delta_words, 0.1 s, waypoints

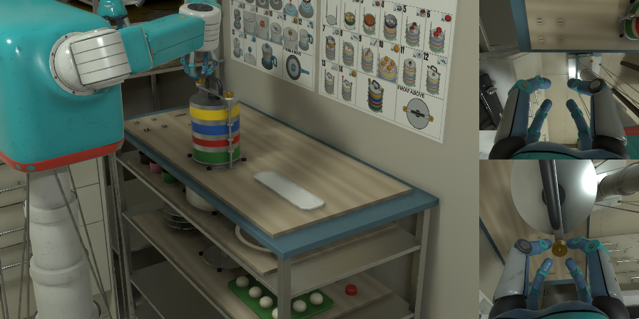R -119 513 1812, 0 100 0, -94 0 35, 34, tips 0 -24 123, 24 0 123, 0 24 124, -24 0 123. L -368 450 1935, 0 100 0, 97 0 -23, 38, tips 0 26 123, 26 0 123, 0 -26 123, -25 0 123. Base. Camera 750, -1 39 92, 100 2 0

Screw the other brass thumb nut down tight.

R ccw 30 open 1t500500500i500500500m500500500r500500500 L near 1 cw 1t500499500i499500500m500500499r500500500 B500500500
